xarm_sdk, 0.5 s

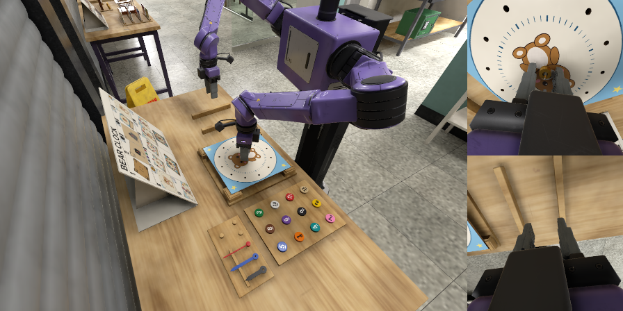R 458 -108 134, 0 1 -100, 17 -99 -1, 40. L 423 212 53, 0 0 -100, 49 87 -1, 30. Base. Camera 636 738 646, -21 -65 -73, -95 32 -2
right.set_servo_cartesian([458.5, -107.7, 133.9, -179.6, 0.0, 9.5])
right.set_gripper_position(362)
left.set_servo_cartesian([423.2, 211.8, 53.5, -179.7, -0.1, 150.5])
left.set_gripper_position(269)
base.move(0.0, 0.0, 0.0)

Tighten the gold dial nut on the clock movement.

right.set_servo_cartesian([458.5, -107.6, 133.7, -179.6, 0.0, 9.5])
left.set_servo_cartesian([423.4, 211.8, 54.0, -179.9, -0.5, 217.2])
base.move(0.2, 0.0, 0.0)
